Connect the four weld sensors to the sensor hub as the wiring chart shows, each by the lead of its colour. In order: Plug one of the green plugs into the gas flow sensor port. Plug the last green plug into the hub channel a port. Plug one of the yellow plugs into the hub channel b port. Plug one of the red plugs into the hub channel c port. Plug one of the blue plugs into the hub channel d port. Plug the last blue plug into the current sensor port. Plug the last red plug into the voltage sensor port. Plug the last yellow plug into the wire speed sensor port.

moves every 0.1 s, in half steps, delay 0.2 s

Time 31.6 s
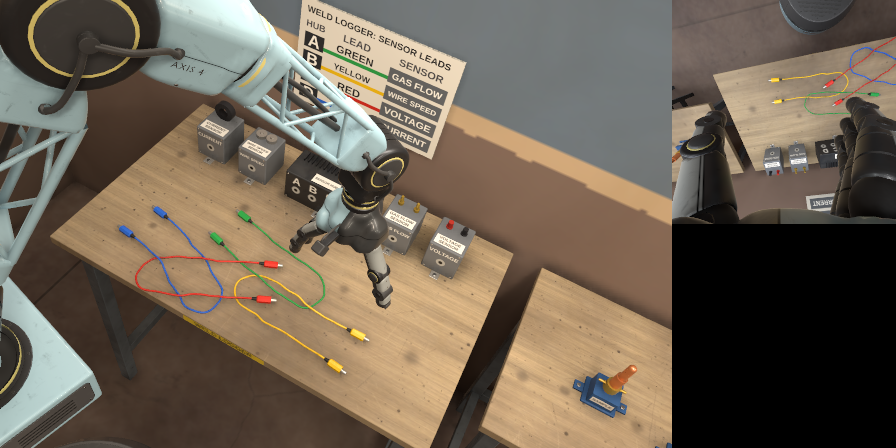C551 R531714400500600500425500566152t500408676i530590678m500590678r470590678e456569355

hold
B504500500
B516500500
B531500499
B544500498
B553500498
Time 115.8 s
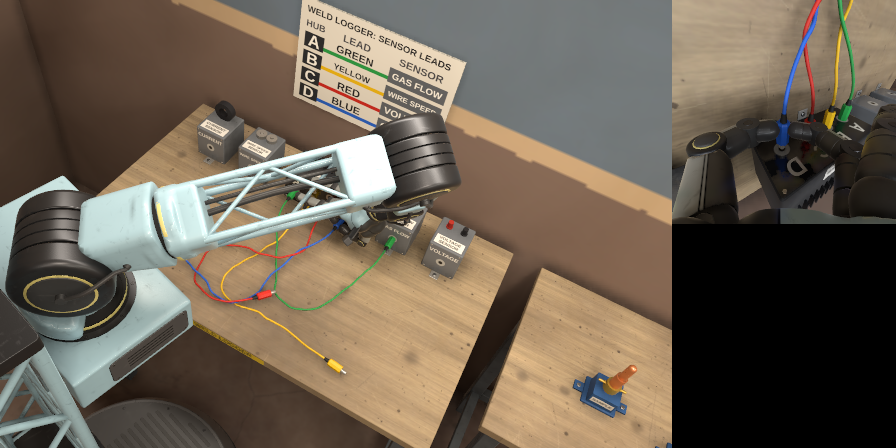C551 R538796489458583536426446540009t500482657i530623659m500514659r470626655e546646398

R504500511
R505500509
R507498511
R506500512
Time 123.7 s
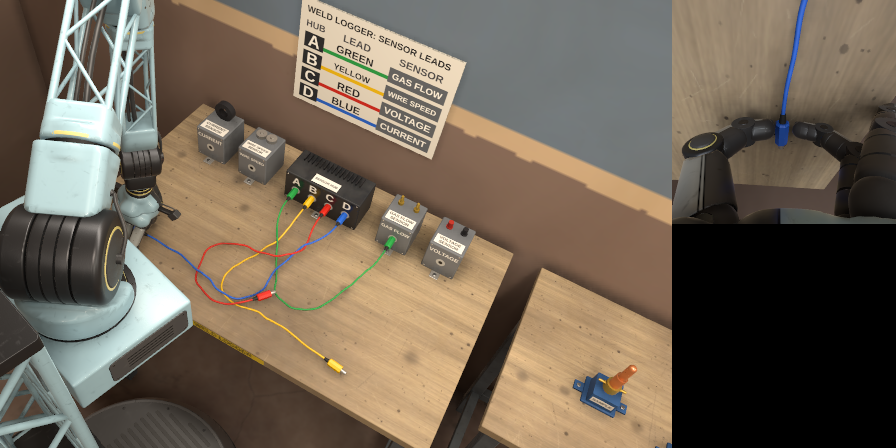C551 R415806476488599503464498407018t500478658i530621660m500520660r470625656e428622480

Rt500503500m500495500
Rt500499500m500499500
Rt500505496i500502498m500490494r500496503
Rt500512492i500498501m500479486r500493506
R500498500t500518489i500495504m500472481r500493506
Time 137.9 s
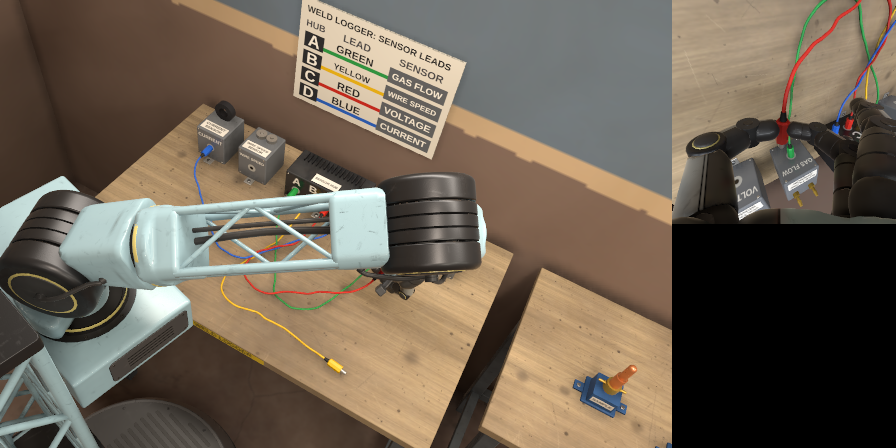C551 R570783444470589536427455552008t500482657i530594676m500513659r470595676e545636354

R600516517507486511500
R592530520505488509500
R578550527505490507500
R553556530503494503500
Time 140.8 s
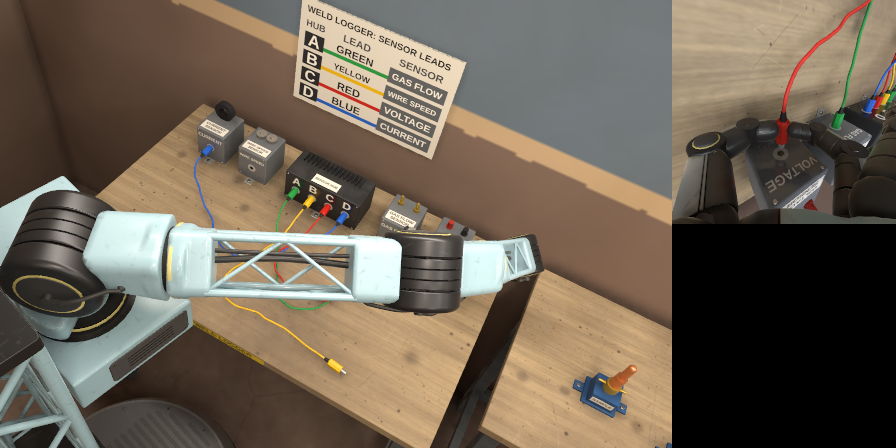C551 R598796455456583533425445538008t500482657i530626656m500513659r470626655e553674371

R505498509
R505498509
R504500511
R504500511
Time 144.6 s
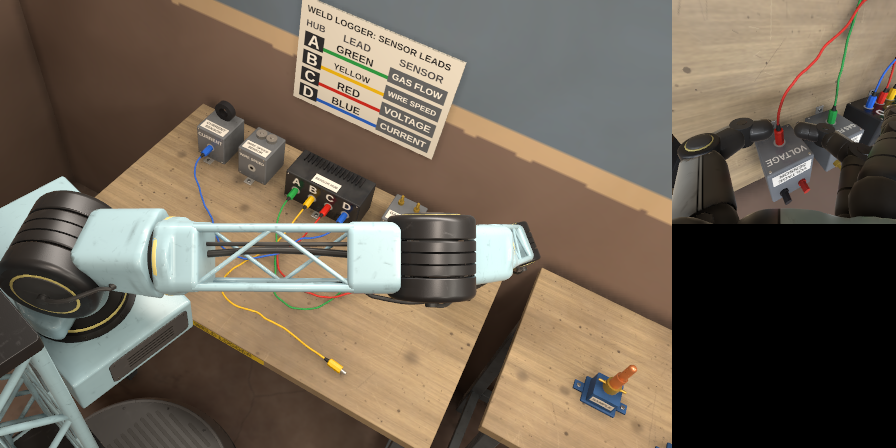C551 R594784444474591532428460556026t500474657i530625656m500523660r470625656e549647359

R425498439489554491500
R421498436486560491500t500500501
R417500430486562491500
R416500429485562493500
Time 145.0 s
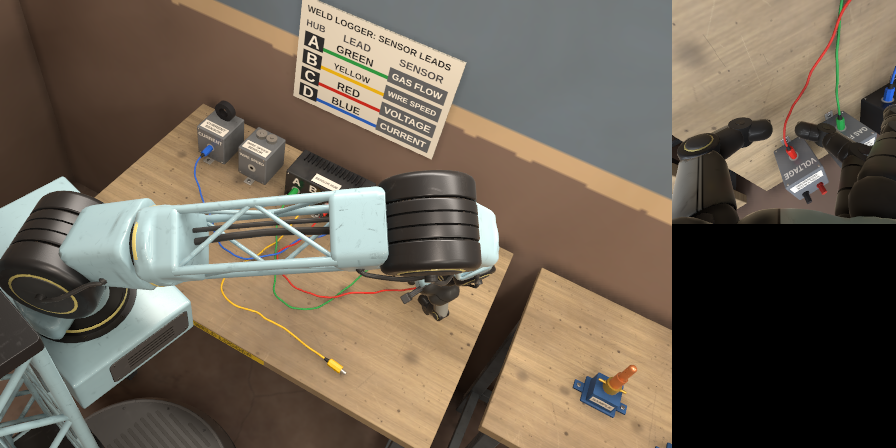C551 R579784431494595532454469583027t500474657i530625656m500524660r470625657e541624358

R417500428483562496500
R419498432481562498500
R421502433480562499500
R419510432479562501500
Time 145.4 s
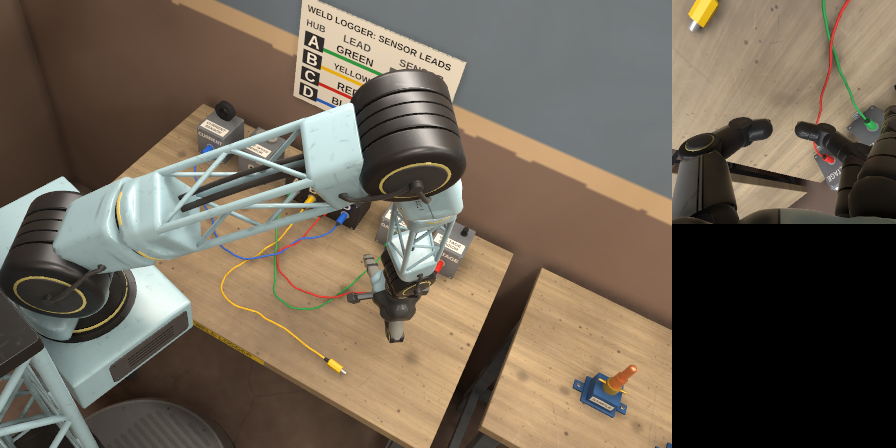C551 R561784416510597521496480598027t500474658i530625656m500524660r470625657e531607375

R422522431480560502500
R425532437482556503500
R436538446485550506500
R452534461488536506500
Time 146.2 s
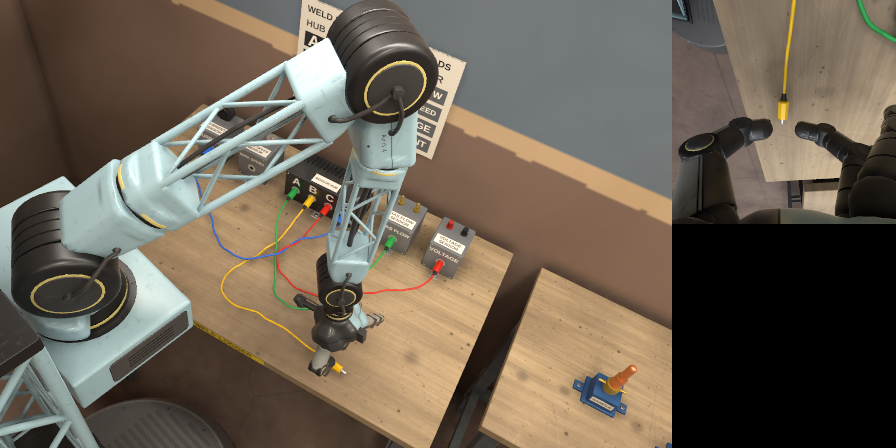C551 R538793395511599495557497582027t500474658i530625656m500524660r470625657e527609402

hold
hold
hold
R500516503e514516496
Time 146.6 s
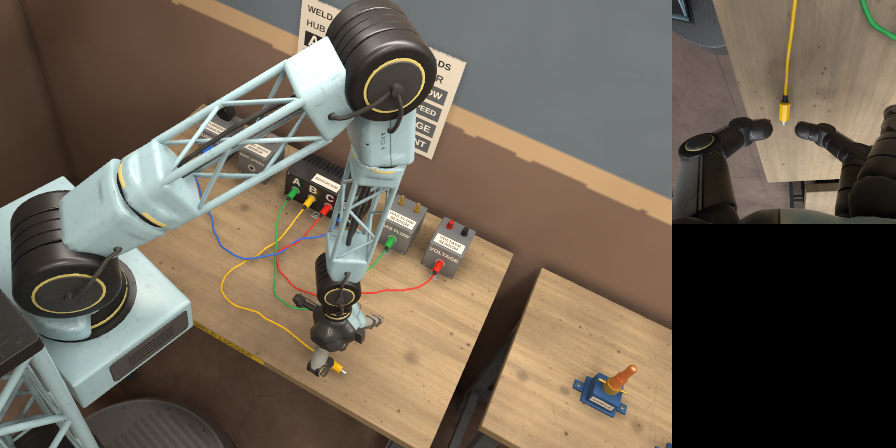C551 R537793395512599495557498582027t500474658i530625656m500524660r470625657e527610403

R501532506499498502500
R501544506
R502546504500498500500
R499540502
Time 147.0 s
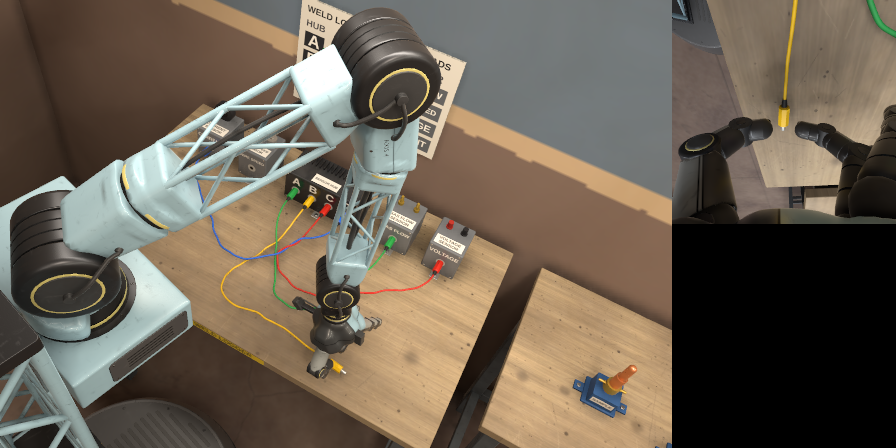C551 R538799396511599494556499583027t500474658i530625656m500524660r470625657e530615404

R500532500
R500518500
hold
R500500500
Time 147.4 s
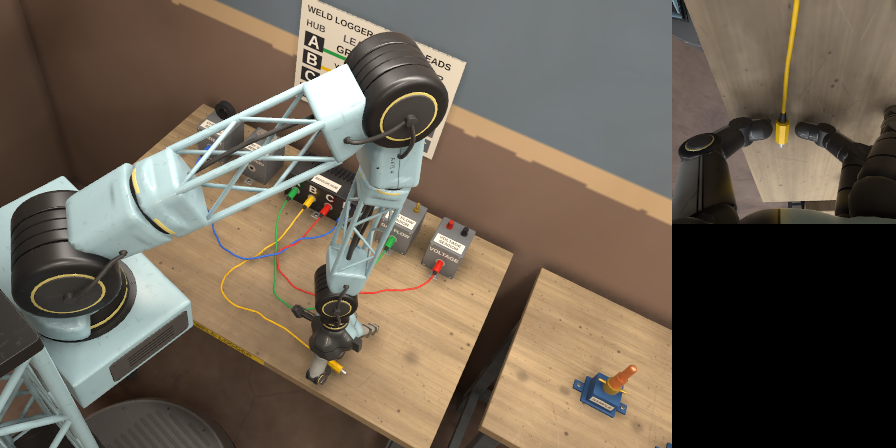C551 R538806396511599494556499583027t500474658i530625656m500524660r470625657e534622404

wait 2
Rt500502500m500498500
Rt500505500m500495500
hold
Rt500504500m500495500
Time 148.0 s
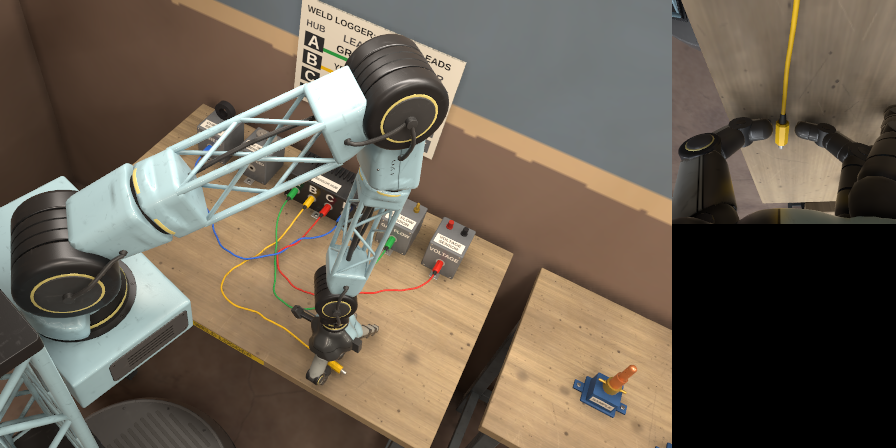C551 R538806396511599495556498583025t500474658i530625656m500523660r470625657e534622404

Rt500503500m500495500
Rt500503500m500495500
Rt500503500m500495500
Rt500502498i500499501m500495497r500499501
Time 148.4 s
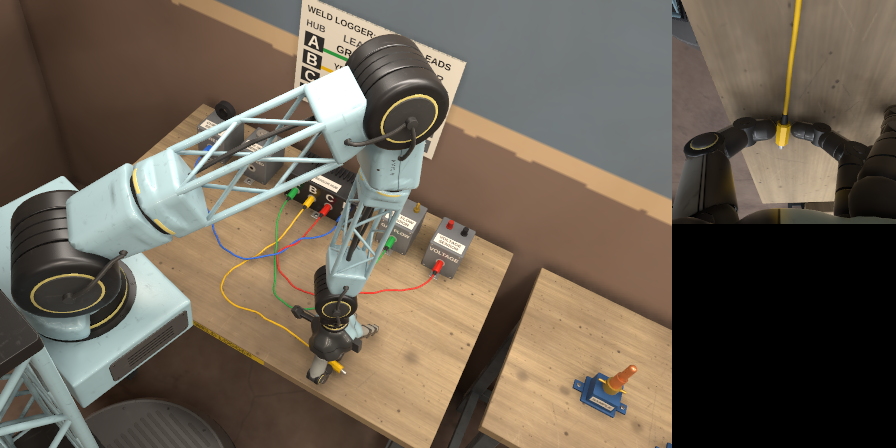C551 R538806396511599495556498583015t500479658i530625656m500517660r470625657e534622404

Rt500508494i500495505m500484490r500496503
Rt500515490i500493506m500475482r500492506
R500496500t500517490i500493506m500473482r500492506
R500482500t500517491i500492506m500473483r500492506
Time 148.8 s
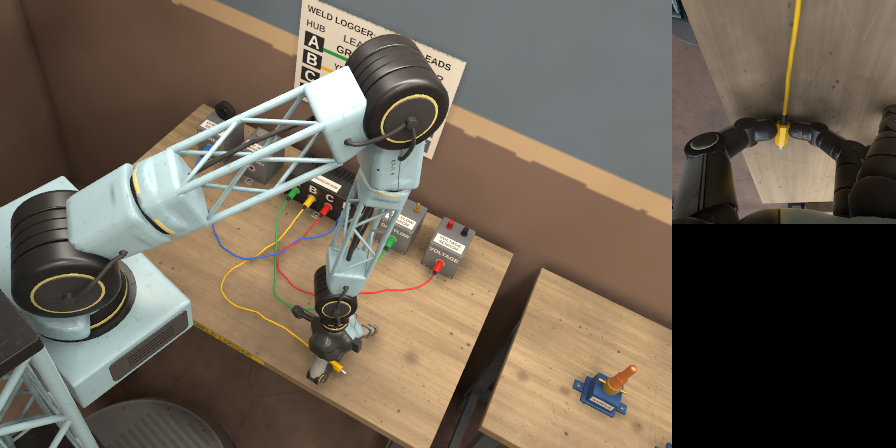C551 R538806396511599495556498583010t500481656i530622659m500514658r470621660e534622404

R499462502t500517491i500492506r500492506
R491438514503494500500i500492506r500492505
R484424529504488498500i500492505r500492505
R472428547505480497500i500492505r500492505
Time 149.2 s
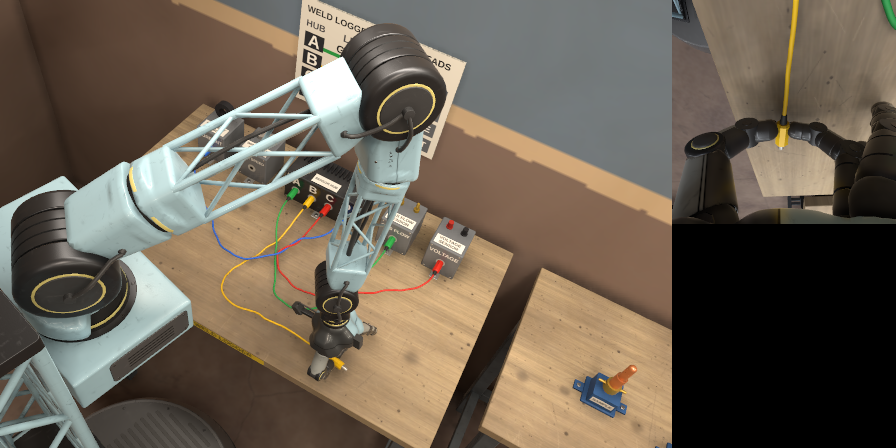C551 R537798398511599496554497584010t500481657i530613666m500514659r470611667e530615403

R460440568508472496500i500492505r500492505
R454458582508468496500i500492505r500492505
R453474583511466496500i500492505r500491504
R449488585513466497500e488492508
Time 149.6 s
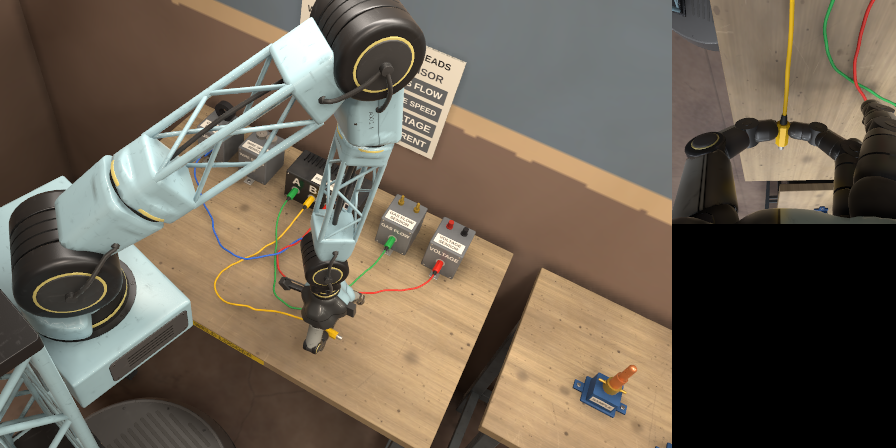C551 R530785411515599503538492592010t500481657i530604672m500514659r470602673e520602406

R449494585513464497500i500497501r500495502e497502507
R451498586511464499500
R449500588513464500500
R451500586514466501500i500497501
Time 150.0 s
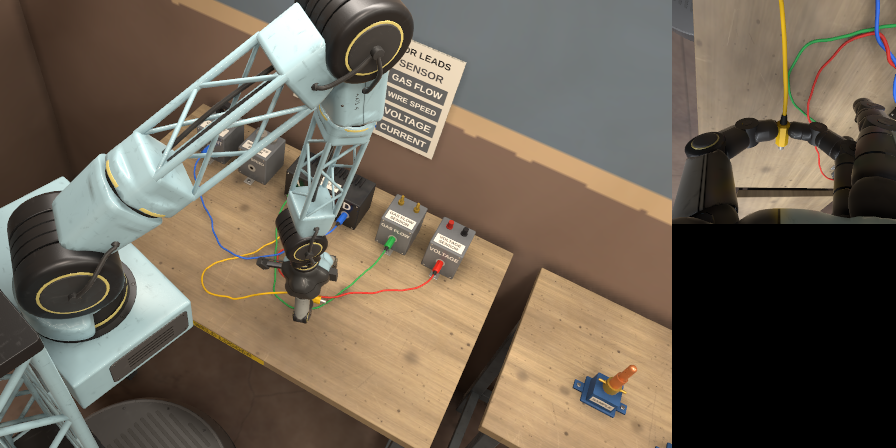C551 R519784429514598515512484598010t500481657i530598675m500514659r470595676e517601411

R450500583514466501500
R451500586514464501500
R449500588513464503500
R451498586513464503500
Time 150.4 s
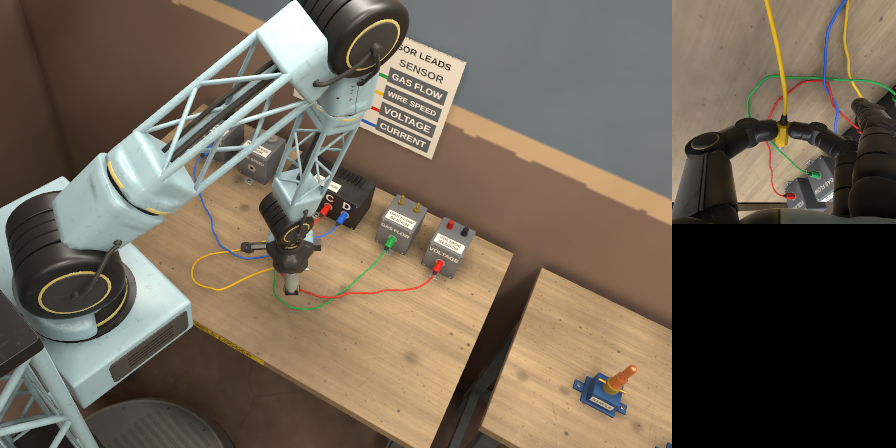C551 R508784448509596526487475596010t500481657i530595676m500514659r470595676e516604416

R449498585515464504500
R449500585513466506500e519526502
R452500585512466507500e522528502
R451500586512464507500e523530503
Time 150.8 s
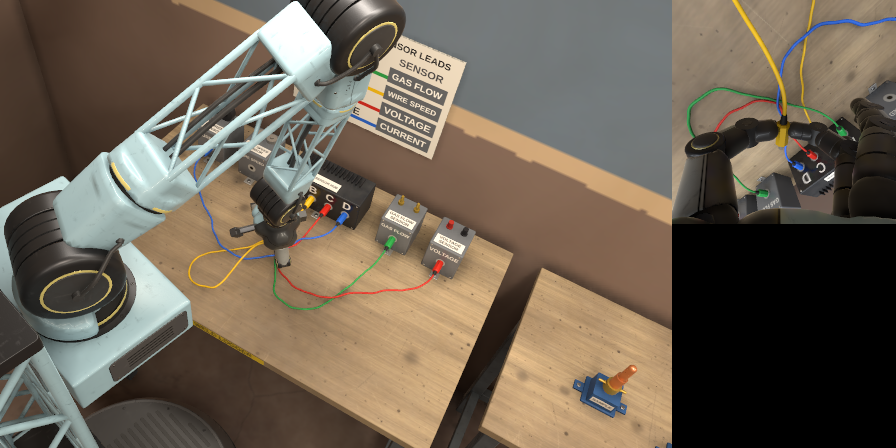C551 R497783466499594535463467587010t500481657i530595676m500514659r470595676e517607420

R451500586512464507500e526536503
R451500586512466507500e528540500
R452500585511466509500
R452500585510464510500
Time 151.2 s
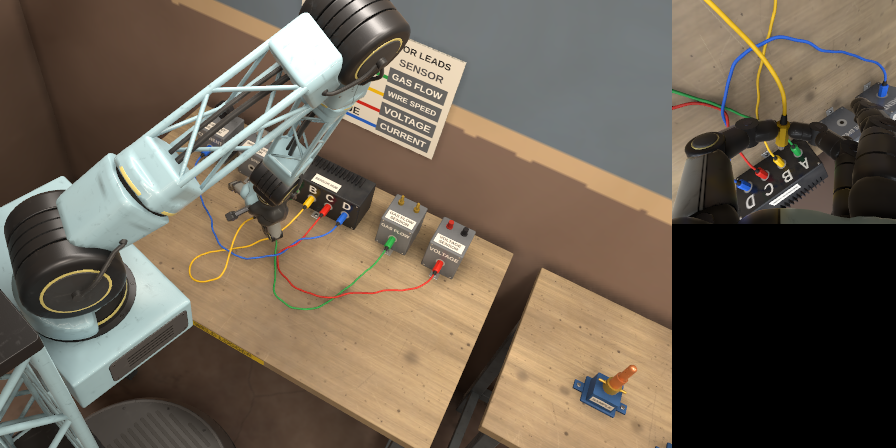C551 R485783487483590540442458570010t500481657i530595676m500514659r470595676e521613422

R451504586510464510500
R452512587510466510500
R455520584510466510500
R468536577507472511500
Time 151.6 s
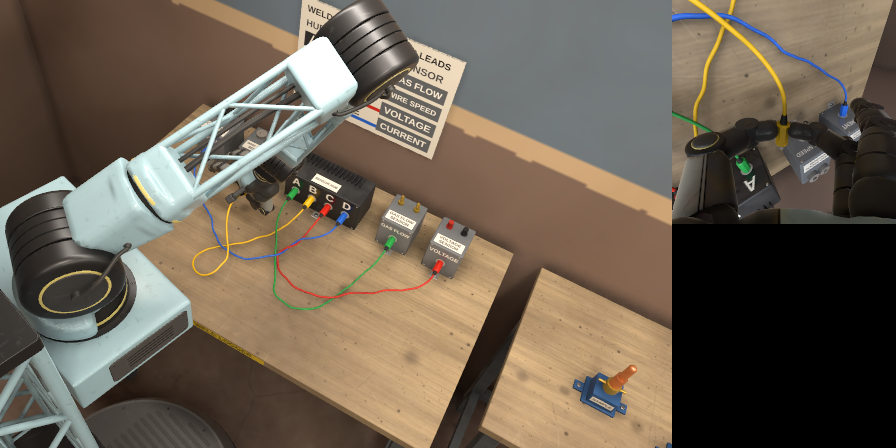C551 R475784503468586539430451552010t500481657i530595676m500514659r470595676e527626424

R484550567504480508500
R498552550503490505500
R504542529
R506522512
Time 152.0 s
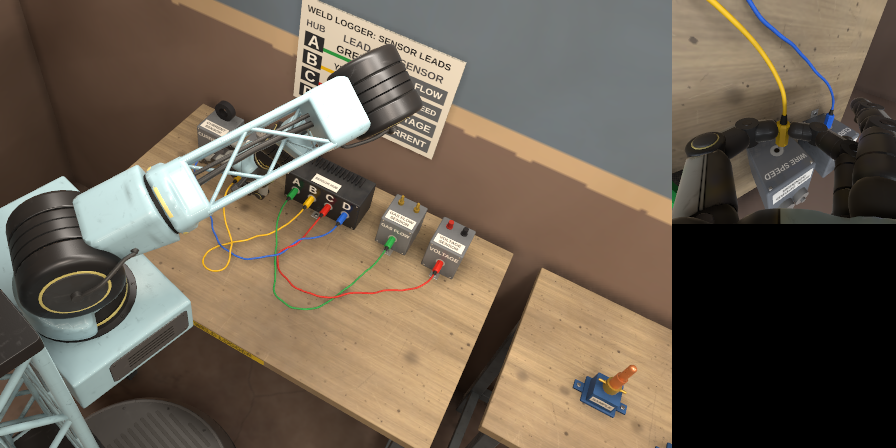C551 R471793518458583535426446539010t500481657i530595676m500514659r470595676e533646428

R503506503
hold
hold
hold
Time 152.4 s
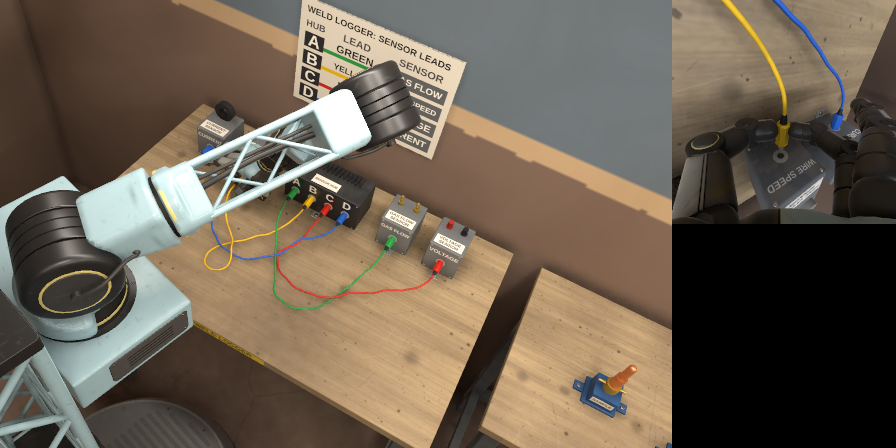C551 R471796519458583536426445539010t500481657i530595676m500514659r470595676e534649429

Ri500508496r500508496
Ri500518490r500518490
hold
Ri500517489r500517489
Ri500516488r500515489
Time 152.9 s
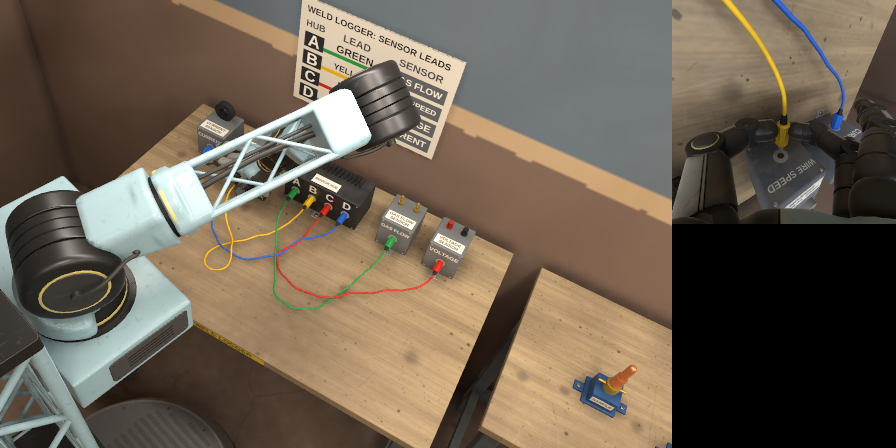C551 R471796519458583536426445539010t500481657i530606671m500514659r470606671e534649429

Ri500514489r500512491
Rr500509493
Rr500505496
hold
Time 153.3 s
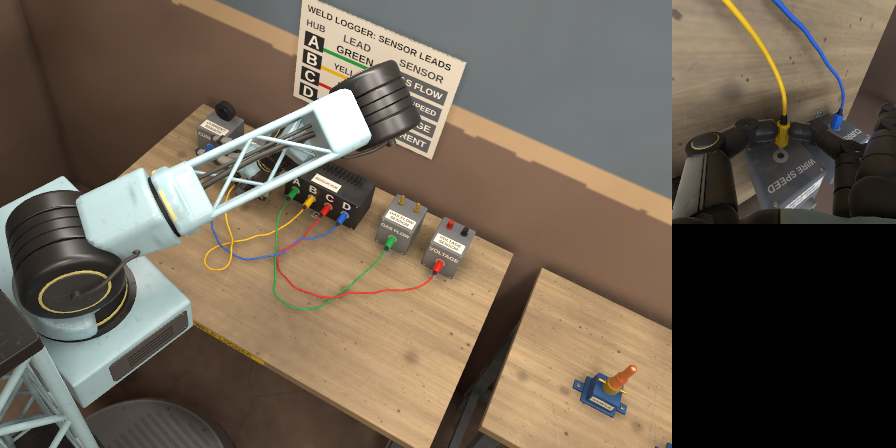C551 R471796519458583536426445539010t500481657i530624657m500514659r470623658e534649429

hold
R502500501501500498500
R502502507503498497500
R502504510504496498500
R505504509
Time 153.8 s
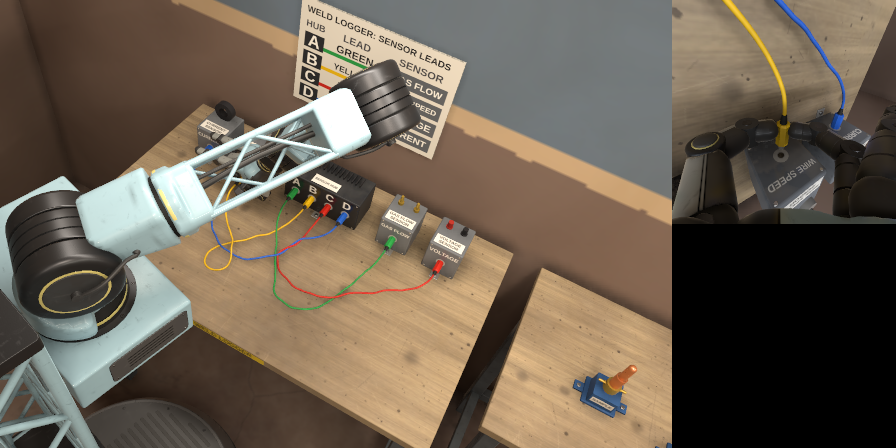C551 R472796520458583537425446538010t500481657i530625657m500514659r470626655e533649429

R507500508
R505498509
R504500511
R505500509
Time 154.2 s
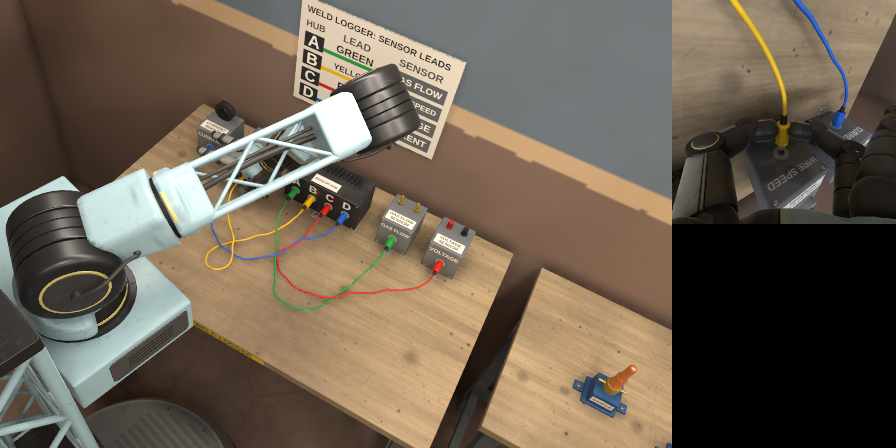C551 R473797522458583537425445537010t500481657i530625657m500514659r470626655e534651429

R505500509
R505500509
R505500509
R505500509
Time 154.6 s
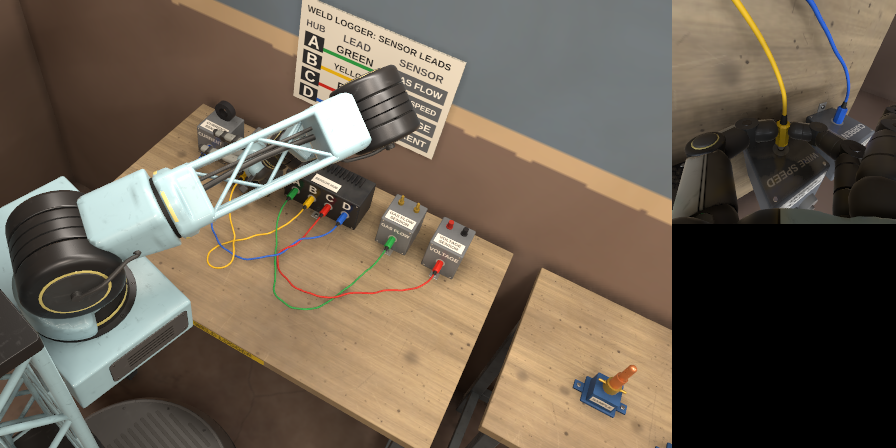C551 R474797524458583537425445537010t500481657i530625657m500514659r470626655e534652430

R507498511
R507500513
R509500515
R507500516
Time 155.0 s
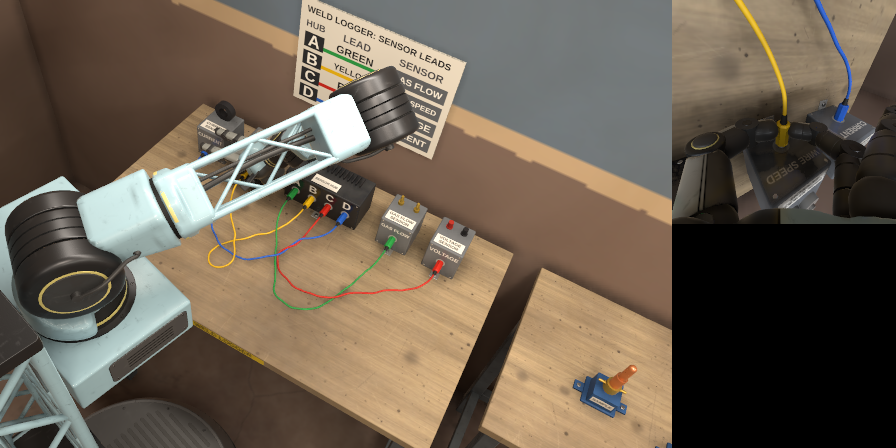C551 R474797525458583537425445537010t500481657i530625657m500514659r470626655e534653430

R509498518
R511500522
R509500518
R500500500
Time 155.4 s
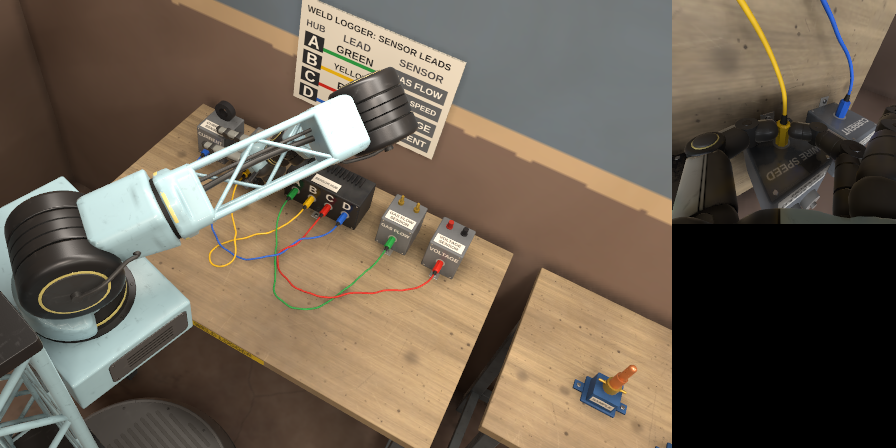C551 R475797527458583537425445537009t500481656i530625657m500514659r470626655e534653430

R500500500
hold
hold
hold
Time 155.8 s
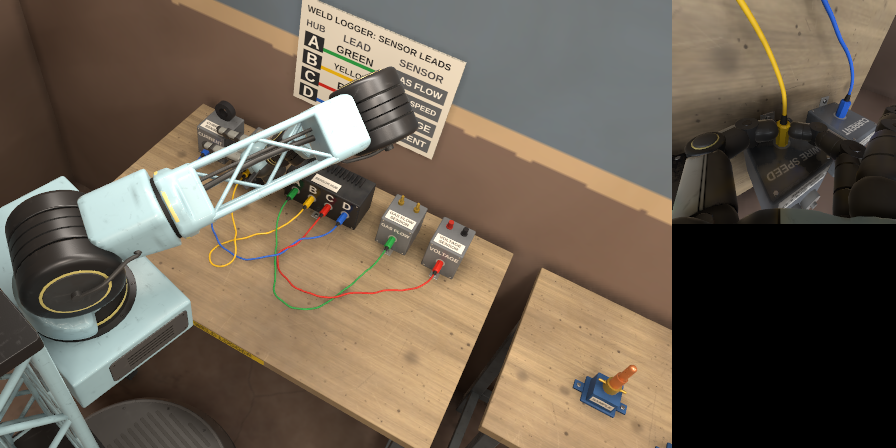C551 R475797527458583538425445537010t500481657i530625657m500514659r470626655e534653430

hold
R500500500
hold
R500500497
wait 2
R500498497t500509496i500501499m500485493
Rt500499500i500501500m500499500
R500498497i500501500m500499500
R501496496m500500499
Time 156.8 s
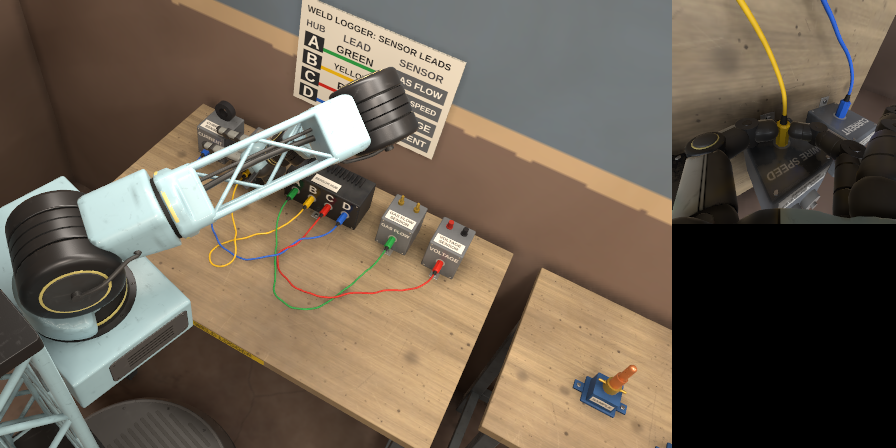C551 R475797526458583537425445537010t500481657i530625657m500514659r470626655e534653430

R503488490t500500499m500500499
R507474482500500497500t500499499m500500499
R505456465496500492500t500495499i500503498m500504499e484430492
R498444452493500487500t500492500m500509500r500499501e465400502
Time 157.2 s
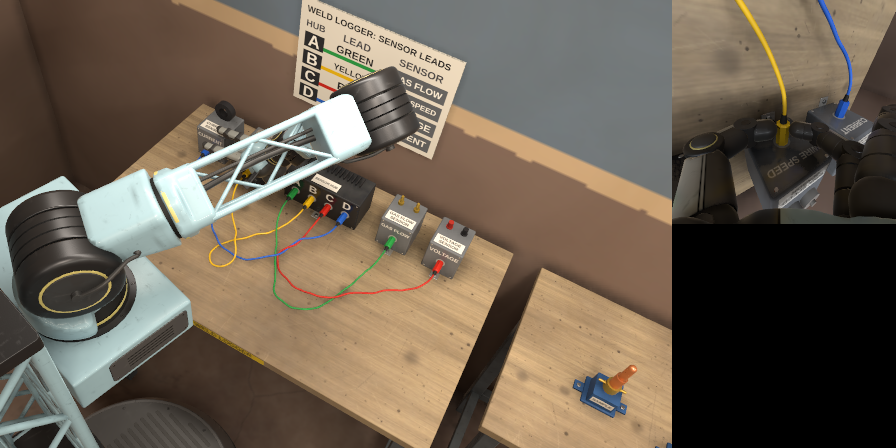C551 R476795525458583537425445537013t500480657i530622659m500516659r470626655e534649428

R492440450490500481500t500489501i500503497m500513501e443380513
R494440454489500478500t500488502m500513501e428378522
R497440459488498480500t500487505m500513503r500499501
R503434458486498479500t500487510m500512508e416386512
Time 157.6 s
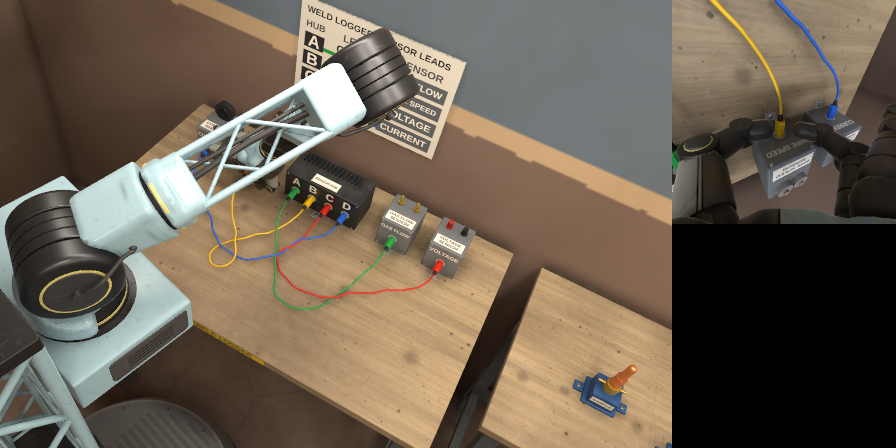C551 R475782514469589533419458540034t500470657i530625657m500527660r470626656e524626430

R505428455485498477500t500492509m500510509e413390502
R505422455485500475500t500495506e417396492
R507420457485500475500e413400486
R508422455485500475500t500498501e410406484
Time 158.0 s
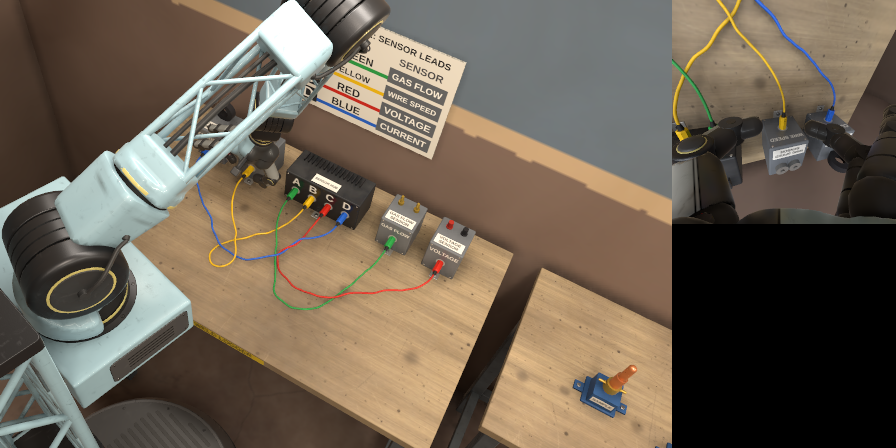C551 R476767505484596524413475542059t500458666i530625657m500540669r470625657e507603430

R505422455483498476500t500499500e411416477
R505430463485498477500t500500499e424432477
R504448473488500483500
R504470483493500489500
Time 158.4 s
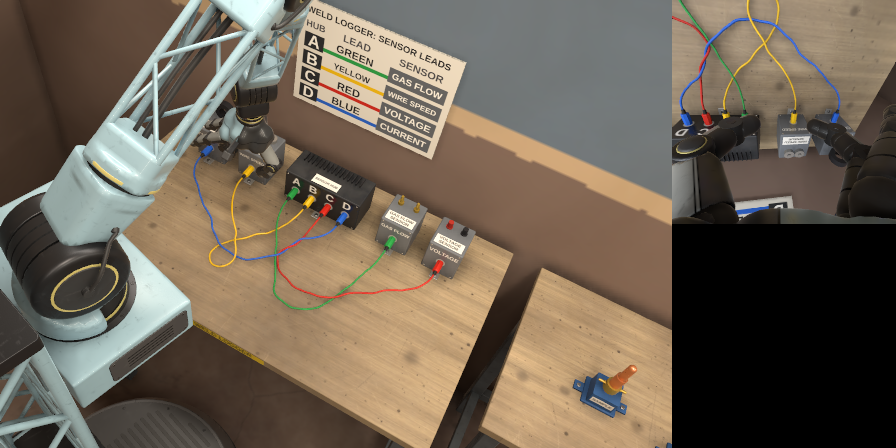C551 R478753496499599515410492544061t500456668i530625657m500541669r470625657e489585425

R502488494495500496500
hold
hold
hold
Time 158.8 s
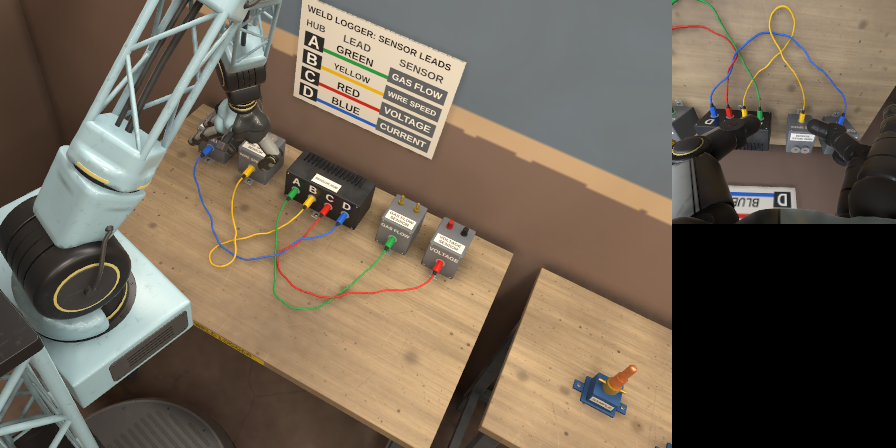C551 R479747493505599511410500544060t500457667i530625657m500541669r470625657e485581424

R500500500
hold
hold
hold
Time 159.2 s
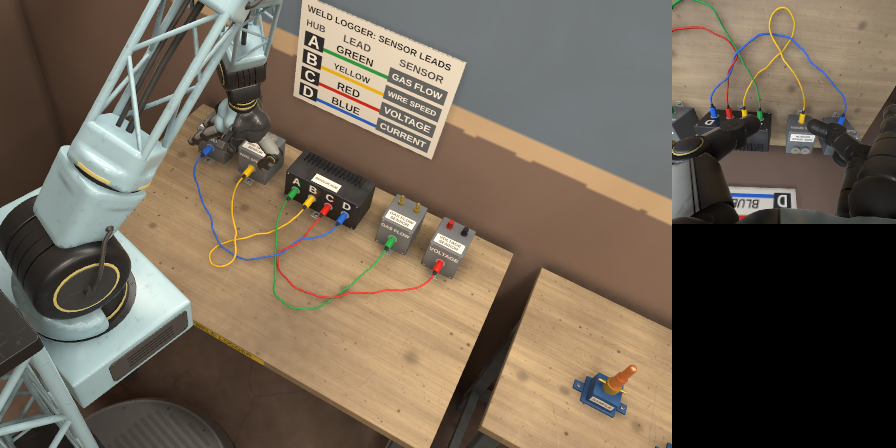C551 R479747493505599511410500544060t500457667i530625657m500541669r470625657e485582424

hold
hold
hold
hold
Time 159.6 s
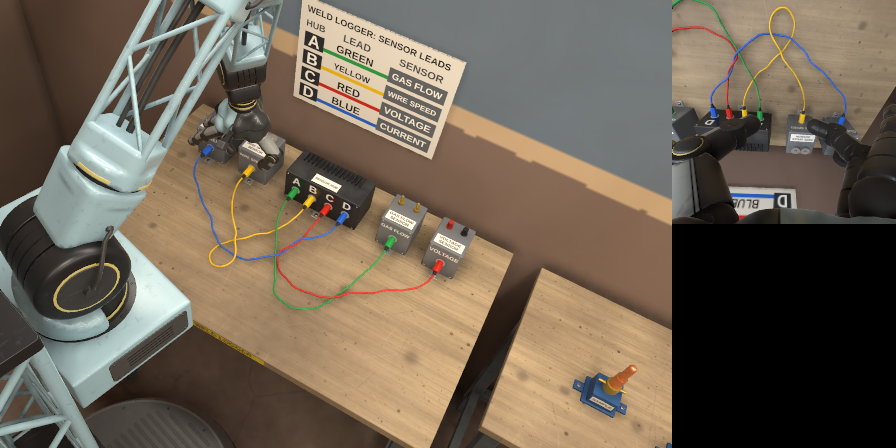C551 R479747493505599511410500544060t500457667i530625657m500541669r470625657e485582424

hold
hold
hold
hold
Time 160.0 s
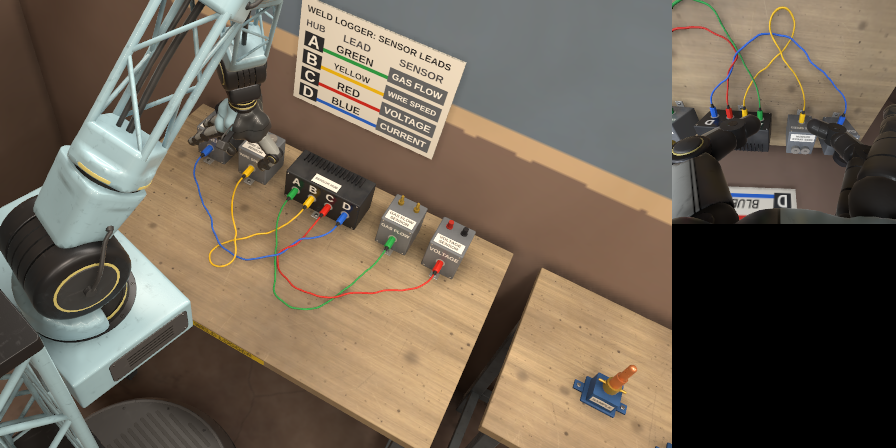C551 R479747493505599511410500544060t500457667i530625657m500541669r470625657e485582424

done
